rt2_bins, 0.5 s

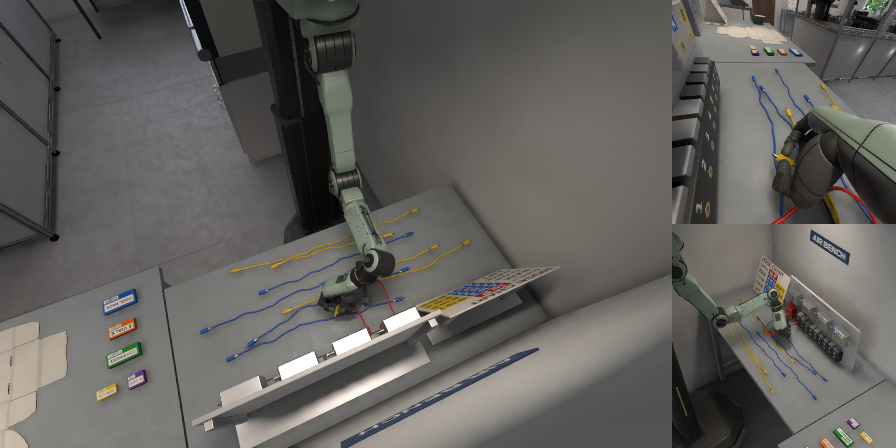R 575 -283 926, 37 -20 -91, -72 -69 -14, 0, tips 23 43 129, 25 69 130, 8 53 82, -13 49 73. Base. Camera 796 -404 1968, -42 24 -87, 51 86 -1

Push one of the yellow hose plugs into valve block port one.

0 151 144 134 131 118 202 254 128 128 128 128 128 128 128 128 124 128 130 124 128 128 128
